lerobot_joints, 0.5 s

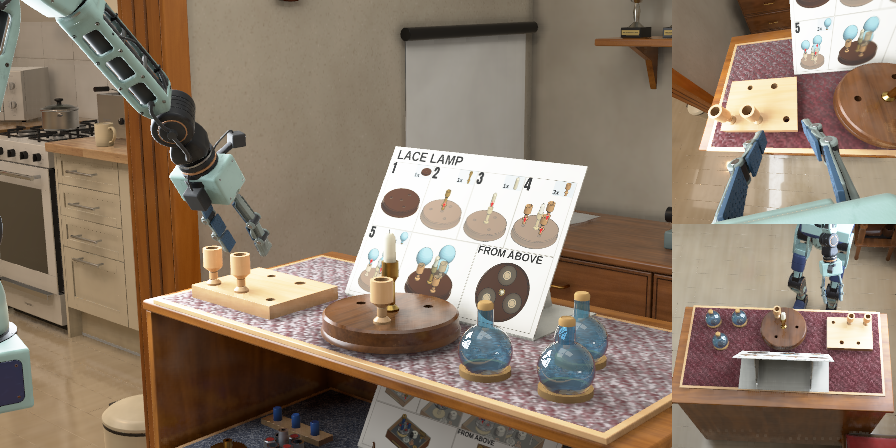R joints -19 13 -2 125 51 10 119, 527 191 155, 51 29 -81, 51 -86 1, 63. Torso joints 430. Camera -153 -1380 546, 47 86 -21, 87 -48 -2
{"j1.pos": -19.3, "j2.pos": 12.5, "j3.pos": -2.4, "j4.pos": 125.5, "j5.pos": 50.7, "j6.pos": 10.4, "j7.pos": 118.9, "grip.pos": 46, "t1.pos": 430.0}

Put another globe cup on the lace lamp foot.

{"j1.pos": -27.2, "j2.pos": 19.0, "j3.pos": -2.1, "j4.pos": 118.9, "j5.pos": 48.2, "j6.pos": 9.4, "j7.pos": 123.5, "grip.pos": 46, "t1.pos": 430.0}
